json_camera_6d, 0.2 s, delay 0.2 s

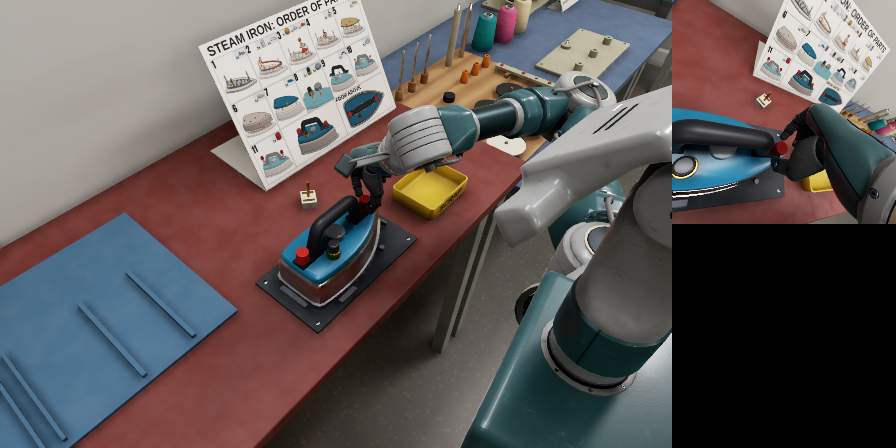R 51 -44 872, -1 69 73, -43 -66 62, 16, tips 15 25 124, 15 69 125, 6 44 74, -10 40 66, -22 39 59. Base. Camera 707, 0 -69 -72
{"arm": {"position": [0.051, -0.044, 0.872], "rotation": [-0.903, 0.305, -0.304, -0.430, -0.660, 0.616], "gripper": 0.016, "thumb": [0.015, 0.025, 0.124], "index": [0.015, 0.069, 0.125], "middle": [0.006, 0.044, 0.074], "ring": [-0.010, 0.040, 0.066], "little": [-0.022, 0.039, 0.059]}, "base": [0.000, 0.000, 0.000]}

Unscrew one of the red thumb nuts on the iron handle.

{"arm": {"position": [0.050, -0.044, 0.872], "rotation": [-0.998, 0.038, -0.049, -0.061, -0.724, 0.687], "gripper": 0.016, "thumb": [0.015, 0.025, 0.124], "index": [0.015, 0.068, 0.125], "middle": [0.006, 0.044, 0.074], "ring": [-0.010, 0.040, 0.065], "little": [-0.021, 0.039, 0.059]}, "base": [0.000, 0.000, 0.000]}
